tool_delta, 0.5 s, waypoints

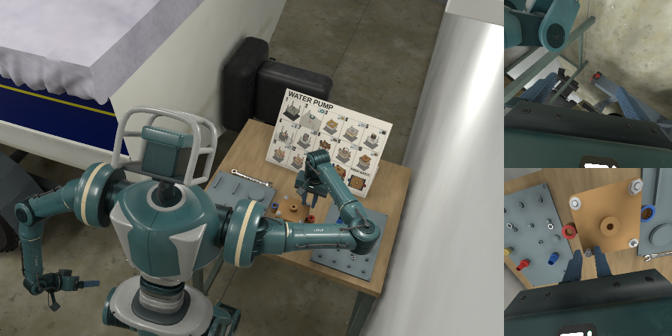R 275 1356 1138, 0 100 0, -93 0 37, 23. L -522 1726 1025, 61 64 46, -79 46 41, 110. Base. Camera 2283, 4 72 69, 100 -6 0

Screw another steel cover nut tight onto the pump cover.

R500500500500500490477
